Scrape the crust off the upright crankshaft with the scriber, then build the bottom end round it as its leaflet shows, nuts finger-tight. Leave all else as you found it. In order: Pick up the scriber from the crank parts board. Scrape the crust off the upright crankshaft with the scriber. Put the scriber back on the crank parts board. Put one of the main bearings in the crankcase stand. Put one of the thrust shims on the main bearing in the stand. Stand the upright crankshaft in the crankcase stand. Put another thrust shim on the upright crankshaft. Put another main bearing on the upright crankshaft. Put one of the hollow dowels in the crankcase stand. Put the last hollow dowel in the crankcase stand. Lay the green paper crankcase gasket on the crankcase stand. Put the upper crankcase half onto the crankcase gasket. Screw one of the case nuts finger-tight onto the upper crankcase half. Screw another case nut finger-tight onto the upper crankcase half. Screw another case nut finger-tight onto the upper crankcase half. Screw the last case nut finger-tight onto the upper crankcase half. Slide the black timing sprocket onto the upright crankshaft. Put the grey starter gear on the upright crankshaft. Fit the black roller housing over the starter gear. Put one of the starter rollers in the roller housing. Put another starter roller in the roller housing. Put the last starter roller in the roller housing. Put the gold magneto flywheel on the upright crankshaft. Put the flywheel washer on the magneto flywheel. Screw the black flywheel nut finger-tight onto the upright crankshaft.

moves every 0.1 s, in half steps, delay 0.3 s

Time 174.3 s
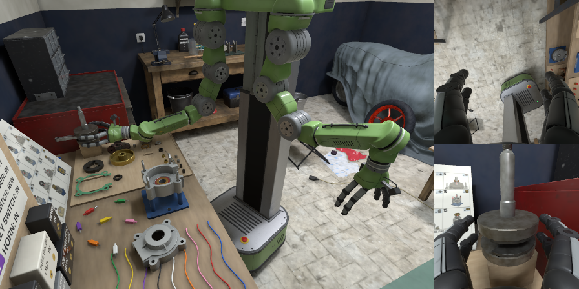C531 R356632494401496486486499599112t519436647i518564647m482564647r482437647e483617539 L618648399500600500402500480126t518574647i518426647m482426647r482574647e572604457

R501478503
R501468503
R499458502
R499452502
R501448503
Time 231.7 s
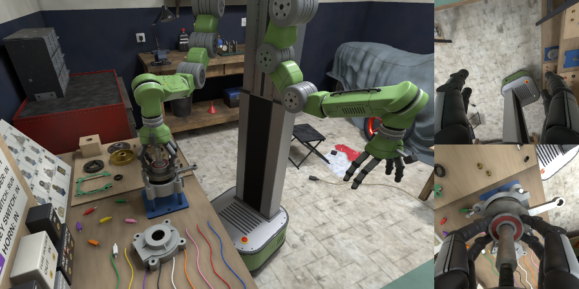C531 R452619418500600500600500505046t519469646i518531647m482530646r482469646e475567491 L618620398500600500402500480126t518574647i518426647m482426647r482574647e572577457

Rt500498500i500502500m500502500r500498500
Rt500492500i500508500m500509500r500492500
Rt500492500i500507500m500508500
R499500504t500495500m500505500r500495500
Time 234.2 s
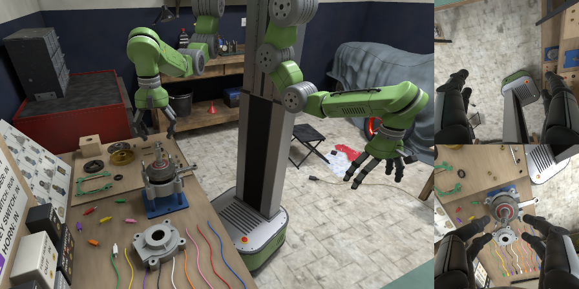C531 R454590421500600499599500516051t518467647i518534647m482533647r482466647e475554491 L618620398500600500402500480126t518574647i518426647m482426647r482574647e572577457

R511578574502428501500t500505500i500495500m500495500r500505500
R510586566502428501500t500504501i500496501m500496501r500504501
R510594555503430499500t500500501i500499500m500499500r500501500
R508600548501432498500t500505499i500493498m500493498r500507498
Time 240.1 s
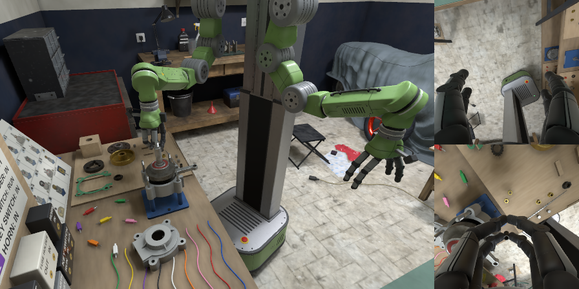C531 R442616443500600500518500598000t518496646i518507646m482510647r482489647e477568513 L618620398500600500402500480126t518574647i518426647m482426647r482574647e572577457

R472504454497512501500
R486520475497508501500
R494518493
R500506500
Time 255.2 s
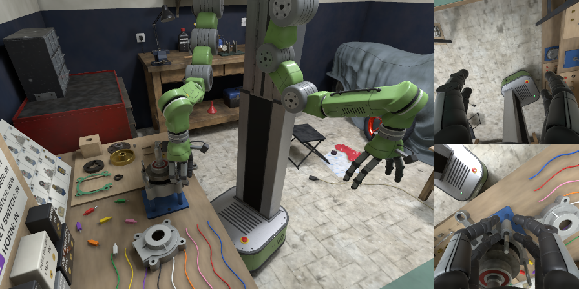C531 R471627410500600500487500401022t518481646i518519647m482520647r482481646e483567486 L618620398500600500402500480126t518574647i518426647m482426647r482574647e572577457

R499460502r500501500
R499452502r500502500
R501452503r500503500
R501458503
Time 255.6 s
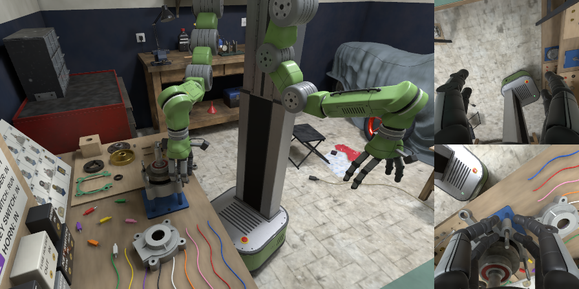C531 R471624410500600500487500401023t518481646i518519647m482519647r482478647e483567486 L618620398500600500402500480126t518574647i518426647m482426647r482574647e572577457

R501474503
hold
R499498502
hold
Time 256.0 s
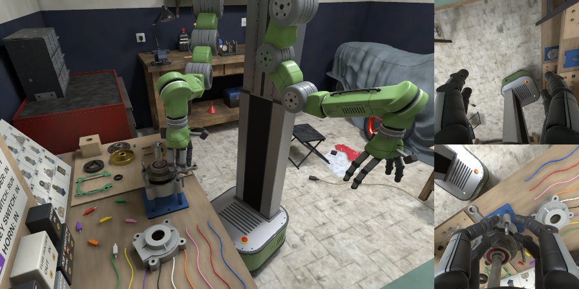C531 R471615410500600500487500401023t518481646i518519647m482519647r482481647e483566485 L618620398500600500402500480126t518574647i518426647m482426647r482574647e572577457

hold
hold
R500496504
hold
hold
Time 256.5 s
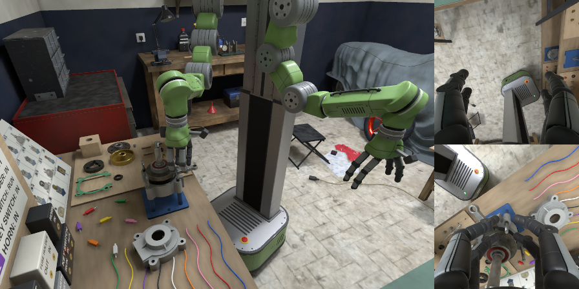C531 R471615410500600500487500401023t518481646i518519647m482519647r482481647e483565485 L618620398500600500402500480126t518574647i518426647m482426647r482574647e572577457

hold
R493472506
R488444510
R474420518
R460414528
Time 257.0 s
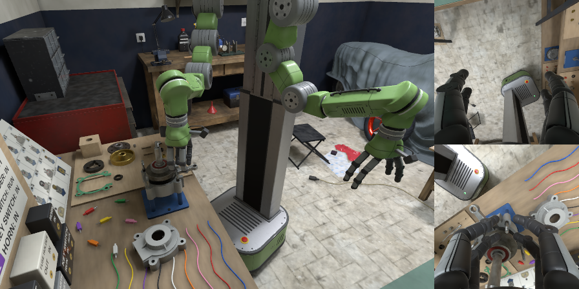C531 R471615410500600500487500401023t518481646i518519647m482519647r482481647e483565485 L618620398500600500402500480126t518574647i518426647m482426647r482574647e572577457

R440416535
R425428542
R410450548
R400470550
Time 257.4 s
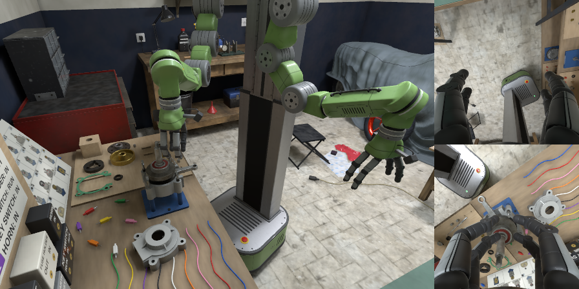C531 R466600413500600500487499401023t518481646i518519647m482519647r482481647e480562485 L618620398500600500402500480126t518574647i518426647m482426647r482574647e572577457

R396492551
R395506548
R395520542
R396530538
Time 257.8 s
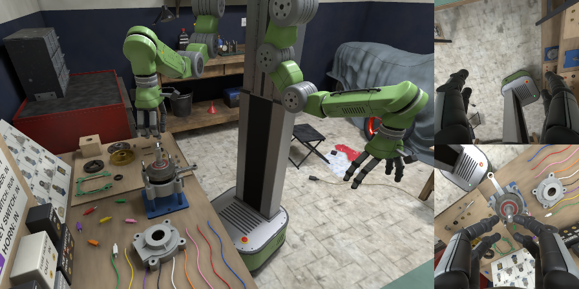C531 R448590422500600500487500401023t518481646i518519647m482519647r482481647e472555490 L618620398500600500402500480126t518574647i518426647m482426647r482574647e572577457

R399540535
R401546531
R403554526
R405560520
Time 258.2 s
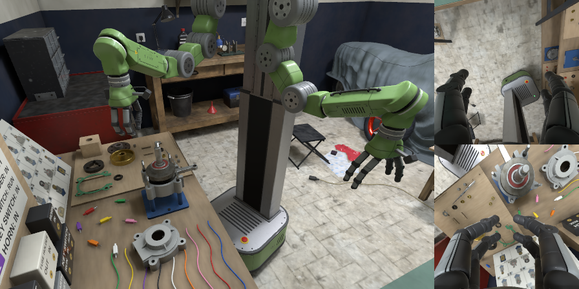C531 R426593430500600500487500401023t518481646i518519647m482519647r482481647e462557493 L618620398500600500402500480126t518574647i518426647m482426647r482574647e572577457

R412562512
R421558507497500501500
R439550503
R455538500
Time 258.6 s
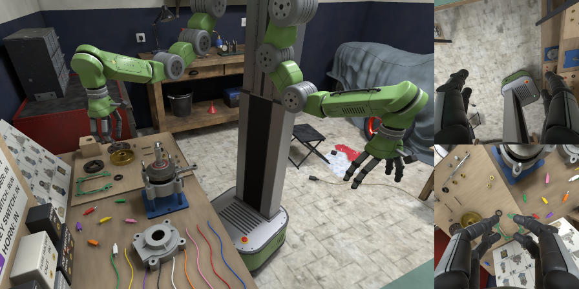C531 R406605435501600501487501401023t518481646i518519647m482519647r482481647e452558494 L618620398500600500402500480126t518574647i518426647m482426647r482574647e572577457

R477522500
hold
hold
hold
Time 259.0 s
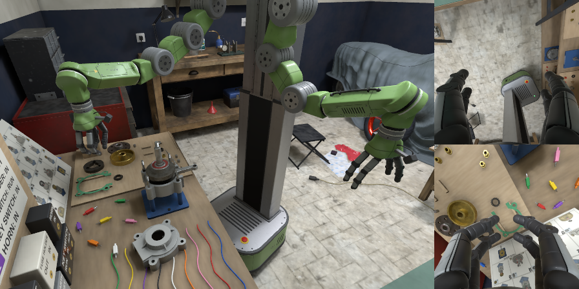C531 R392616436501600501487501401023t518481646i518519647m482519647r482481647e444552492 L618620398500600500402500480126t518574647i518426647m482426647r482574647e572577457

hold
hold
R499502502 L499502502
R499514502e498514499 L499514502e500516500
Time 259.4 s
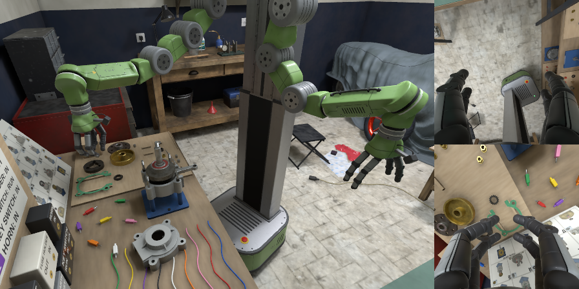C531 R391616435500600500487500401023t518481646i518519647m482519647r482481647e443552492 L618620398500600500402500480126t518574647i518426647m482426647r482574647e572577457

R501530503e500534500 L501532503e500534500
R502546505e500546500 L500546504e500548500
R501554503e498542499 L499552502e499550502
R501552503e498542499 L499552502e497548501
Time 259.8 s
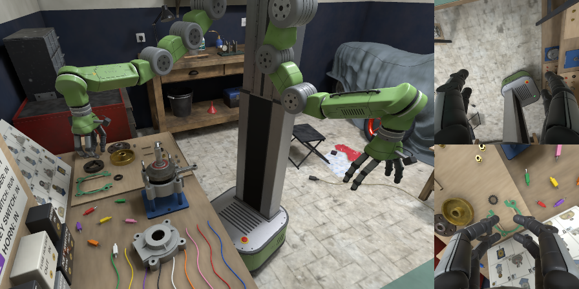C531 R391619435500600500487500401023t518481646i518519647m482519647r482481647e443553492 L618623398500600500402500480126t518574647i518426647m482426647r482574647e572578457

R499546502e498542499 L499548502e500546500
R499544502e498544499 L501544503e500546500
R500544504e500546500 L501542503e500546500
R500532504e500544500 L501532503e501542498
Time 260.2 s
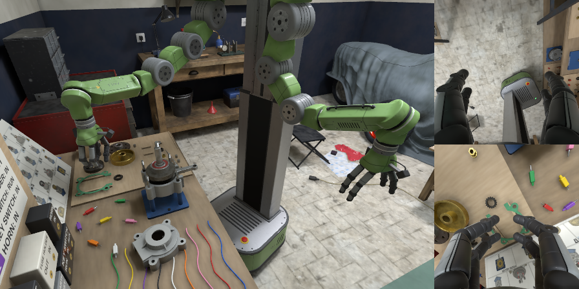C531 R391630435500600500488500401023t518481646i518519647m482519647r482481647e443563492 L618634398500600500402500480126t518574647i518426647m482426647r482574647e572588458

R500516504e500528500 L501518503e501526498
hold
R501498503
hold
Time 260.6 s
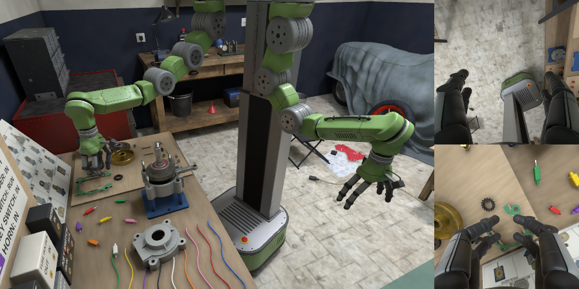C531 R391638435500600500487500401023t518481646i518519647m482519647r482481647e443572492 L618642398500600500402500480126t518574647i518426647m482426647r482574647e572597457

hold
R503506516500476500500t500499500i500501500m500501500r500498500 L499498502
R505512527500452500500t500493500i500507500m500507500r500493500
R503520531500442500500t500488500i500512500m500512500r500488500
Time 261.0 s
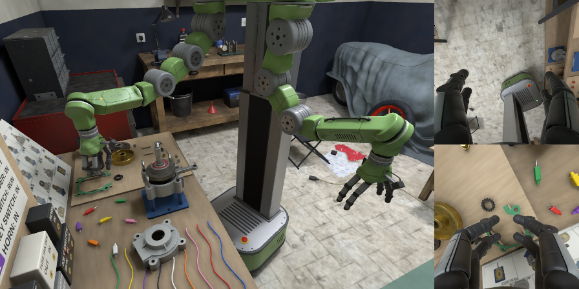C531 R391638435500600500487500401023t518481646i518519647m482519647r482481647e443574492 L618642398500600500402500480126t518574647i518426647m482426647r482574647e572598457

R498524527500444500500t500484500i500516500m500516500r500484500
R495532519500454500500t500483500i500518500m500518500r500482500
R492532510500468500500t500483500i500518500m500518500r500482500
R496520505500482500500t500483500i500519500m500518500r500482500 L499500502
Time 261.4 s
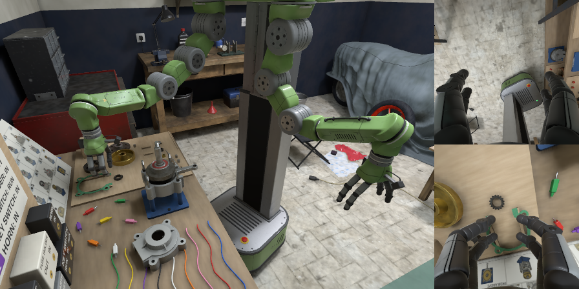C531 R391641440500600500520500402041t518471646i518528647m482528647r482472647e445578495 L618642398500600500402500480126t518574647i518426647m482426647r482574647e572598457

R497506503t500483500i500518499m500518500r500482499
R501500503t500485500i500518499m500518499r500482499
Rt500488500
Rm500506500
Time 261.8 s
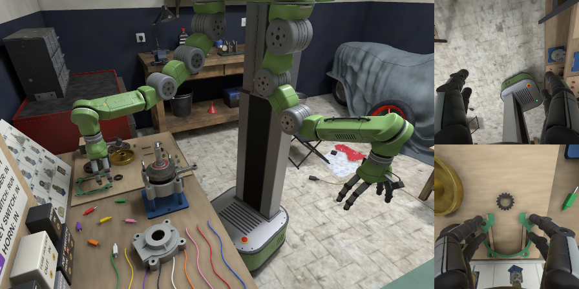C531 R390646441500600501539500408086t518449647i518550647m482550647r482450647e444579496 L618642398500600500402500480126t518574647i518426647m482426647r482574647e572598457

Rm500502500
Rt500501500
Rt500501500
R499510502
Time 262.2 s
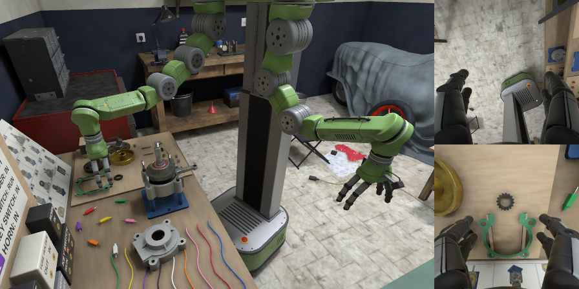C531 R390646441500600500539500408115t518434647i518565646m482565647r482436647e444579496 L618642398500600500402500480126t518574647i518426647m482426647r482574647e572598457

R499522502
R499526504
R499522504
R499512502
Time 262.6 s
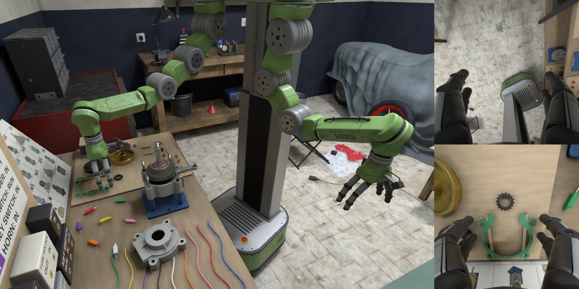C531 R390648441500600500539500408114t518435647i518565646m482565647r482435646e444579496 L618642398500600500402500480126t518574647i518426647m482426647r482574647e572598457

hold
hold
hold
Rt500505500i500495500m500495500r500505500
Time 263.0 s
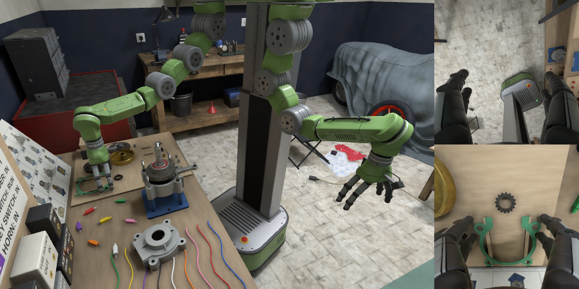C531 R390652441500600500539500408114t518435647i518565646m482565647r482435646e444578496 L618642398500600500402500480126t518574647i518426647m482426647r482574647e572598457

hold
Rt500504500i500495500m500495500r500505500
Rt500502500i500494500m500495500r500505500
Rt500502500i500494500m500495500r500506500
Rt500502500i500494500m500500501r500501500
